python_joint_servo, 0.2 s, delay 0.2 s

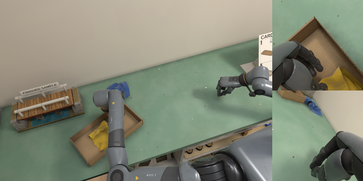R joints 1 64 -15 138 58 -54 6, 471 -172 84, 12 12 -99, 70 69 17, 0, tips 15 41 123, 24 50 125, 6 45 63, -14 43 56. L joints 31 64 -22 92 78 -93 -51, 544 414 58, -14 42 -90, -27 85 44, 24, tips 17 -27 124, 25 -68 125, 6 -67 125, -14 -67 121. Torso joints 655. Camera -50 464 1027, 60 -19 -77, -38 -92 -7
right.servo_j([0.011, 1.118, -0.262, 2.417, 1.009, -0.937, 0.106])
right.gripper.move(0.000)
right.move_thumb(0.015, 0.041, 0.123)
right.move_index(0.024, 0.050, 0.125)
right.move_middle(0.006, 0.045, 0.063)
right.move_ring(-0.014, 0.043, 0.056)
left.servo_j([0.538, 1.111, -0.391, 1.602, 1.363, -1.618, -0.882])
left.gripper.move(0.024)
left.move_thumb(0.017, -0.027, 0.124)
left.move_index(0.025, -0.068, 0.125)
left.move_middle(0.006, -0.067, 0.125)
left.move_ring(-0.014, -0.067, 0.121)
torso.move(0.655)

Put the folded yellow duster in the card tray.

right.servo_j([0.011, 1.118, -0.263, 2.418, 1.008, -0.938, 0.107])
right.move_thumb(0.017, 0.047, 0.121)
right.move_index(0.023, 0.042, 0.121)
right.move_ring(-0.013, 0.042, 0.056)
left.servo_j([0.507, 1.129, -0.331, 1.601, 1.420, -1.605, -0.915])
left.gripper.move(0.025)
left.move_index(0.025, -0.067, 0.125)
